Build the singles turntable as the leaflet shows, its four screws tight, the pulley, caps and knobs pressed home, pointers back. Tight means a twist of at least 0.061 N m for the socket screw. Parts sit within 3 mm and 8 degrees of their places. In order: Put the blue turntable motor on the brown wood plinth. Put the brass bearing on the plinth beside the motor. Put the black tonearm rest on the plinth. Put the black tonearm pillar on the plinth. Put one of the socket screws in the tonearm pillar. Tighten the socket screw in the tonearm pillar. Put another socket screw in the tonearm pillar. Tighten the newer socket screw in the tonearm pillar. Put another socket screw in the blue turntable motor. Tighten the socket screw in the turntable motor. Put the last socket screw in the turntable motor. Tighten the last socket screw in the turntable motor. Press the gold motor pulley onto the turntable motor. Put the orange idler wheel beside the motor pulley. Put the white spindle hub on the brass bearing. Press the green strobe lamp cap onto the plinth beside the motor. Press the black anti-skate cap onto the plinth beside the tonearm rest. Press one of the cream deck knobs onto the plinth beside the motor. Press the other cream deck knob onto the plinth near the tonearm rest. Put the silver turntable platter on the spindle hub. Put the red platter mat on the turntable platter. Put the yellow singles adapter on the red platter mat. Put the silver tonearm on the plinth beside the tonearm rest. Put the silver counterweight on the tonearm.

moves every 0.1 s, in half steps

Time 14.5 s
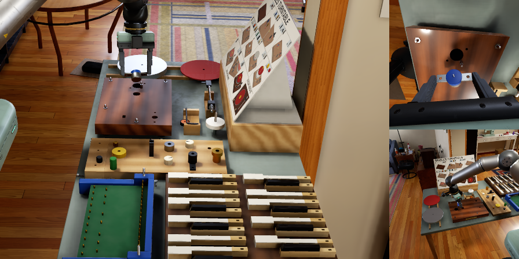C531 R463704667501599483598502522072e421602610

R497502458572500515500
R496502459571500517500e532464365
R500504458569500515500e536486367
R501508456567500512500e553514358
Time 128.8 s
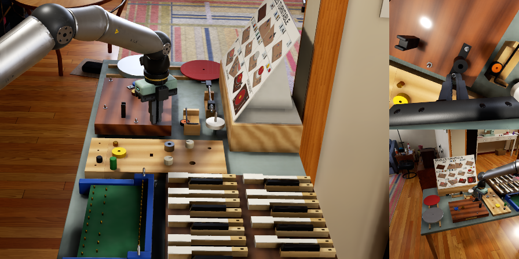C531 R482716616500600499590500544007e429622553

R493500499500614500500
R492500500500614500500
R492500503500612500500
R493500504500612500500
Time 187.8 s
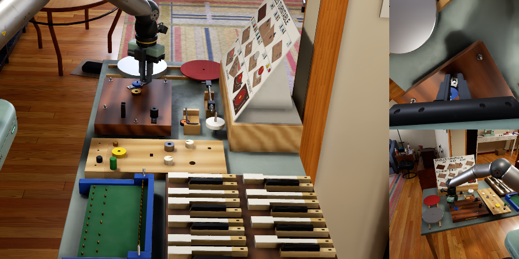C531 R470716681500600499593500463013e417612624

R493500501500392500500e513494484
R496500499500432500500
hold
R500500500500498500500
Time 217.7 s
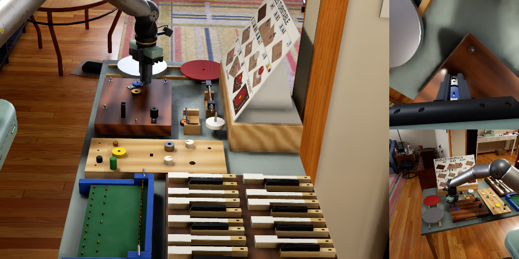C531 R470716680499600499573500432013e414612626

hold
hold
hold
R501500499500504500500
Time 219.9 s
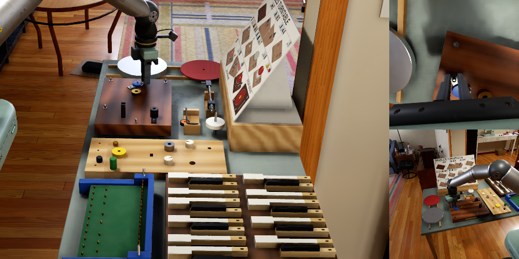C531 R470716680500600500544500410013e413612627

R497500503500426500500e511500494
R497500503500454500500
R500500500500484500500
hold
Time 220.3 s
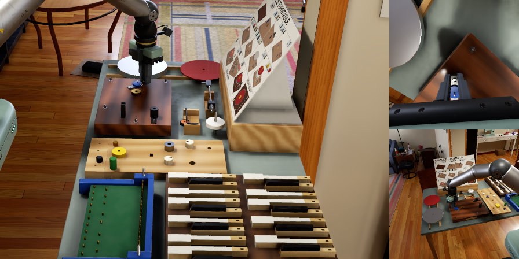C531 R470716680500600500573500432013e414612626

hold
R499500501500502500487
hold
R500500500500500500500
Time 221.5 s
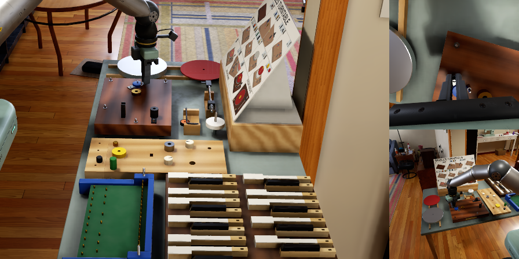C531 R470716680499600500533500406007e411612628

R501500499500530500500
hold
hold
R500500500500500500514
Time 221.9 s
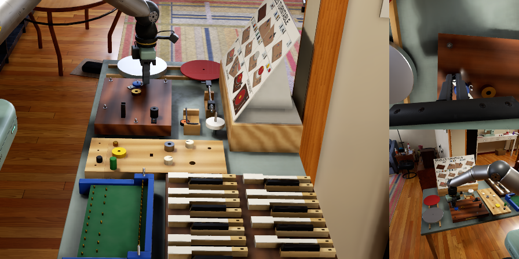C531 R470716680499600500520500402007e411612629

R500500500500500500506
hold
hold
hold
hold
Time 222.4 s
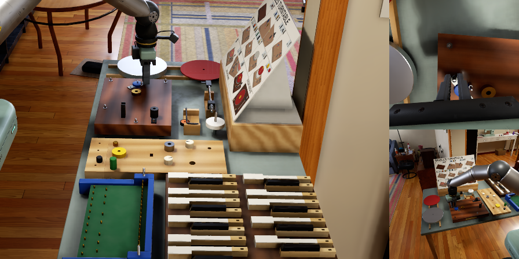C531 R470716680499600500520500402013e411612629

R500500500500466500500
R499500501500432500500
R499500501500422500500
R497500503500426500500
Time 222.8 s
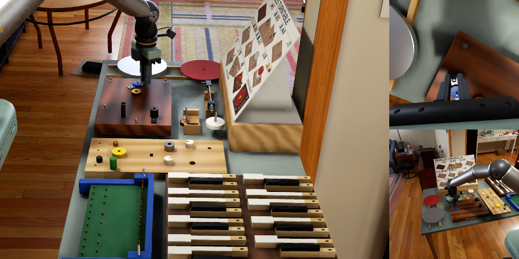C531 R470716680499600500563500422013e413612627

R500500503500454500500
R501500501500484500500
hold
hold
R500500500500500500487
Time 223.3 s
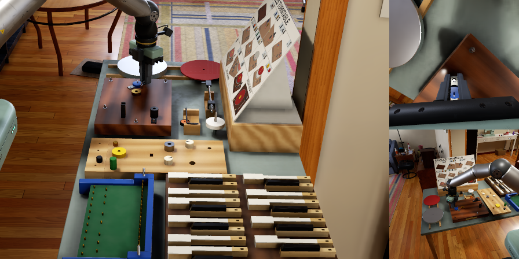C531 R470716680499600500573500432013e415612625

hold
hold
hold
R500500500500504500500
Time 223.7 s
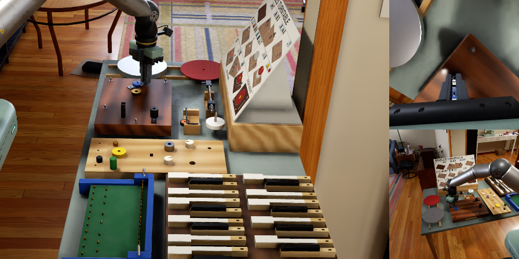C531 R470716680499600500573500432007e415612625

R499500499500524500500
R500500497500544500500
R500500497500552500500
R501500499499554499500
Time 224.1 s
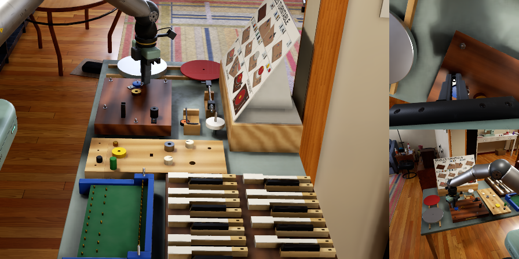C531 R470716680499600500547500412007e413612627

R501500499499554499500
R500500497500550500500
R499500499501530501500
R500500500
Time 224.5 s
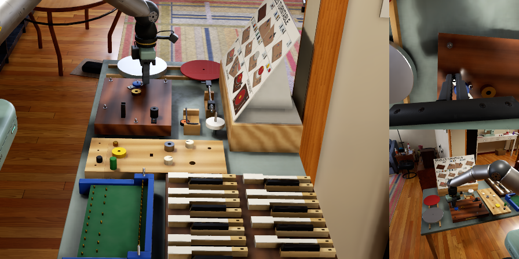C531 R470716680499600500520501402007e411612628

hold
hold
R500500500500500500515
R500500500499500499506
hold
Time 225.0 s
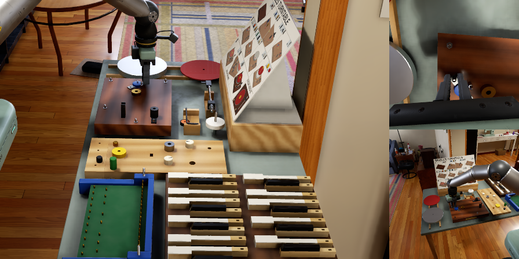C531 R470716680500600500520500402013e411612629

R500500500500500500500
hold
hold
hold
R500500500500500500505
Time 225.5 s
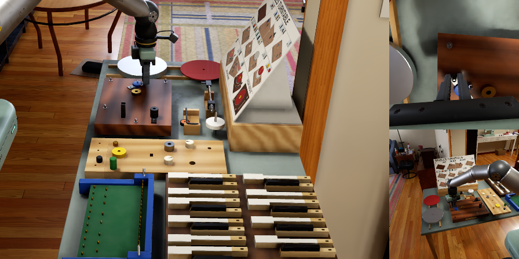C531 R470716680500600500520500402013e411612629

hold
hold
hold
R500488500
R499466499500498500500e487484496
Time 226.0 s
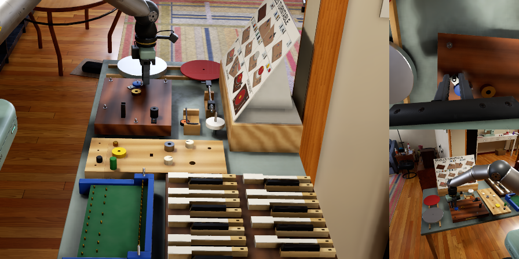C531 R470715680500600500520500402018e411612628

R497448480500492500500
R495442451500488500500
R495448422500484500500
R490466408499482501500
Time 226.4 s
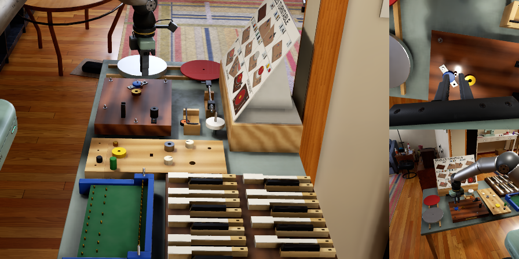C531 R470704670500600500528500404018e407600621

R487482402499480501500
R487492397500480500500
R487498394500478500500
R489500391499476501500
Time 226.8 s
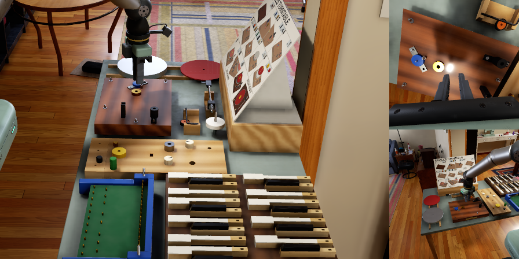C531 R467701647500600500543500410018e405589608

R491500395499476501500
R490498400500476500500
R488498398500474500500
R488498398499474501500e491474452
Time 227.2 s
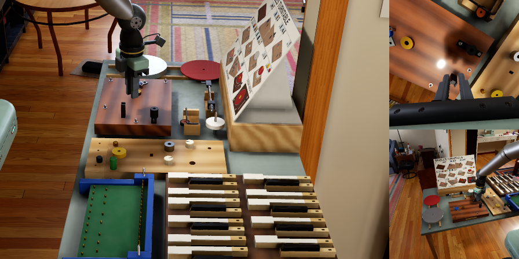C531 R464701624500600500560500420018e405581595

R488500398499474501500
R488500398500474500500
R488500395500474500500
R487500397499474499500
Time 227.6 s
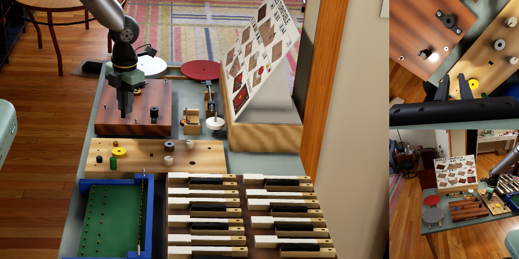C531 R462701602500600500575501434018e403576583

R487500397497474500500
R487500397499476501500
R487502397500478500500
R490506397500478500500
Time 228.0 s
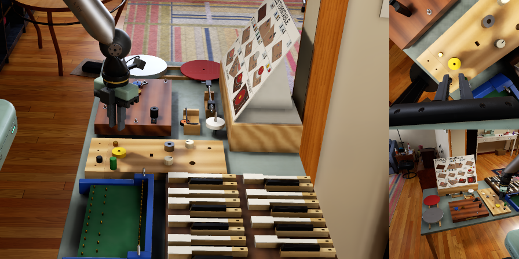C531 R459701579500600500586500449018e401573573

R490520400499478501500
R488540407499480501500
R490560425499482499500
R495574451499484499500
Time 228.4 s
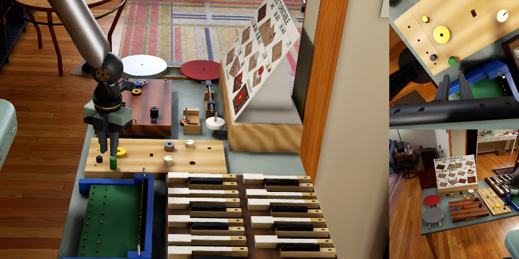C531 R457708561499600500592500461018e407575564

R498568473500488500500
R499548490500492500500
R499528499
R500516500
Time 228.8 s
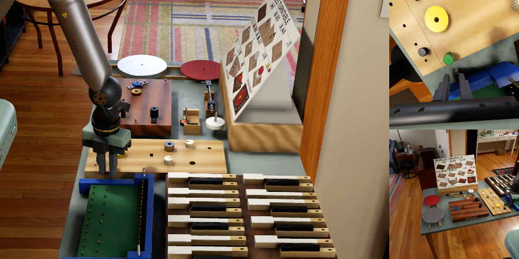C531 R456721556500600500595500469018e417581562

R500508500
hold
hold
hold
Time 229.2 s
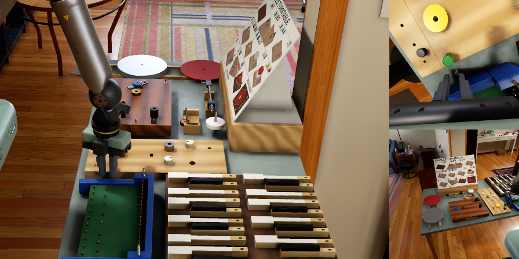C531 R456722556500600500595500469018e418582562

R507504501
R511510503e514510508
R509514503
R504512501
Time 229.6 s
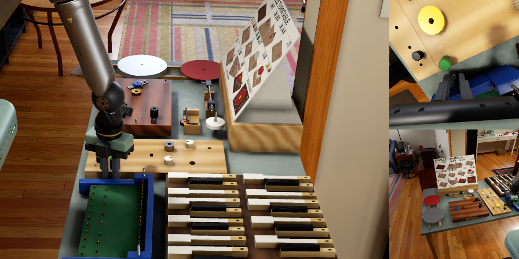C531 R458724556500600500595500469018e420583563

R501510501
R500506500
R500504500
hold
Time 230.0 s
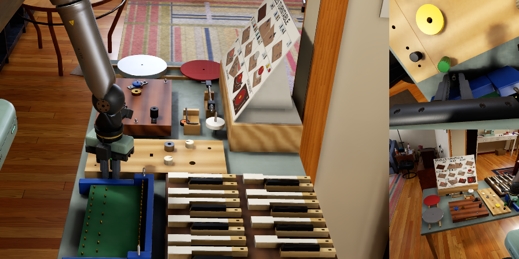C531 R458725556500600500595500469018e421584562

hold
hold
R500500500500500500482
hold
hold
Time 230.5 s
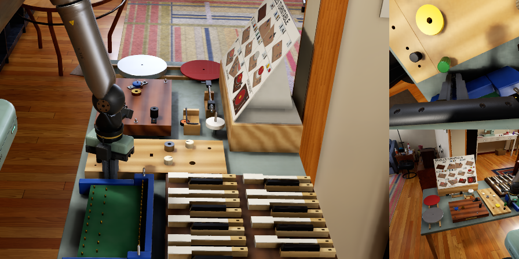C531 R458725556500600500595500469007e421584563

hold
R500488500
R499466501500502500500
R497438509500504500500
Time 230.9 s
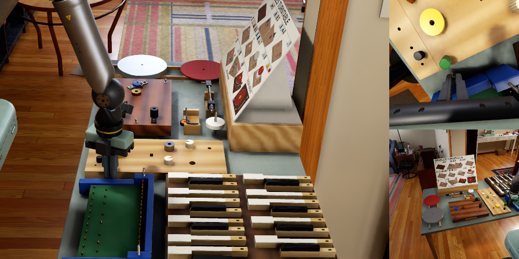C531 R458720557500600500595500468007e418582563

R499416521500506500500
R500412540500508500500
R502420561499510501500
R503440579499512501500
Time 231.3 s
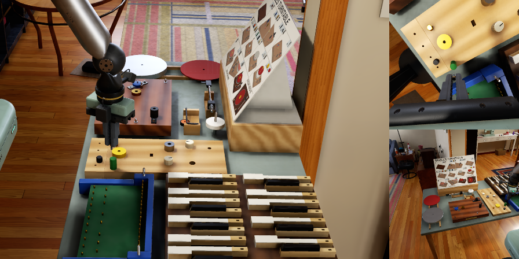C531 R458704565500600499593500462007e402573567

R501462593501512501500
R501480602501512501500
R499492606500512500500
R499498606500514500500
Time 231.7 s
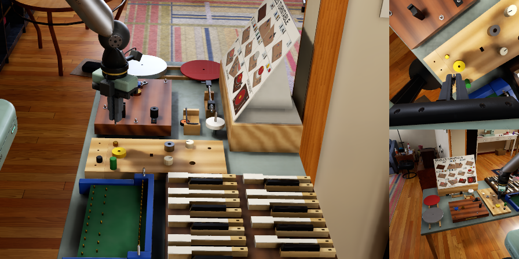C531 R458698589500600499588500453007e398573574

R502498606501514499500
R503500607501514499500
R501500607501514501500e507516552
R502500609501514501500
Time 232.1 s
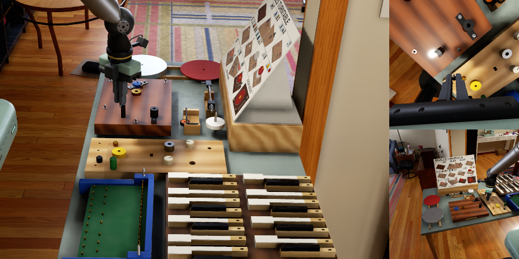C531 R458698613499600499582500443007e400575585

R503500607500514500500
R502502606500514500500
R501502605501512499500
R501500605501512499500
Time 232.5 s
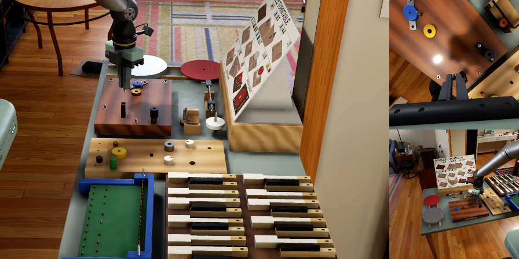C531 R459698636500600499576500435007e401580596

R499500606500512500500
R499506606500512500500
R501512605501512499500
R502526598503510500500
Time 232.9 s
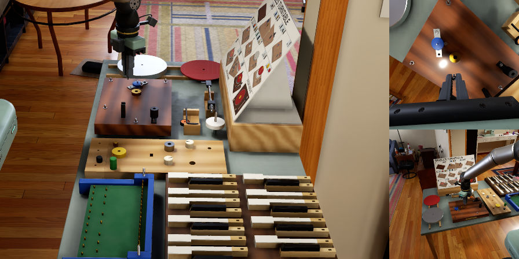C531 R459700660500600499570500428007e403588609

R502546586501508501500
R500550559500506500500
R499542530501504499500
R499526507e499514516
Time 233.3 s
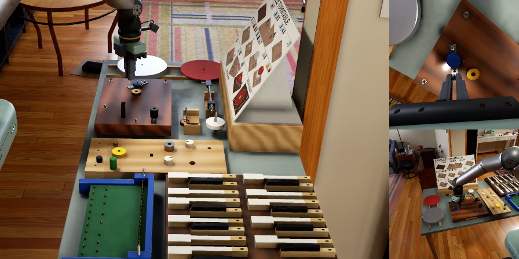C531 R459709670499600500567500425007e407597619

R500516500
R500506500
R501502499
hold
hold
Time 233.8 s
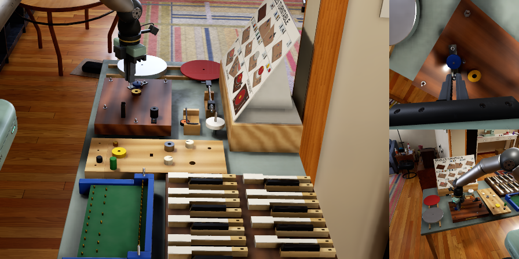C531 R458711670500600500567500426007e406598620

R501502499
R504504499499500501500
R503504500
R500506500
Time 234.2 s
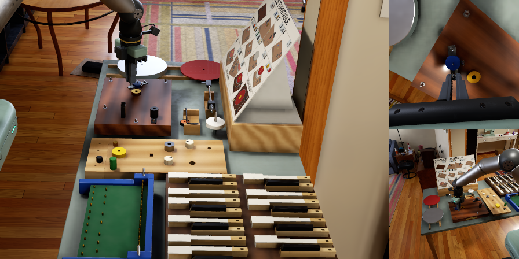C531 R459712670499600499567500426007e407599620

R499506499
hold
R500504500
R500504500
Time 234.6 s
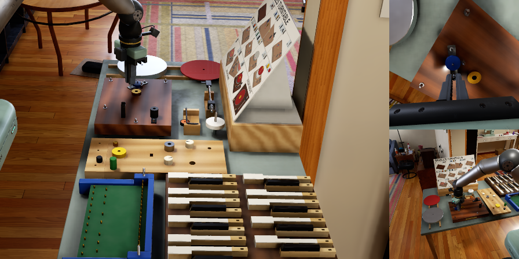C531 R459713670499600499567500426007e407600620

R500504500
R500502500
hold
R500502503
R499500501
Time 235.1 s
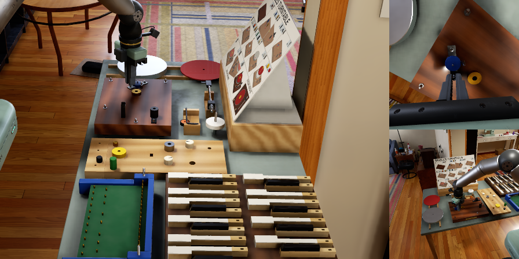C531 R459713670499600499567500426007e407600621

R499500501
R499500501
R499502501
hold
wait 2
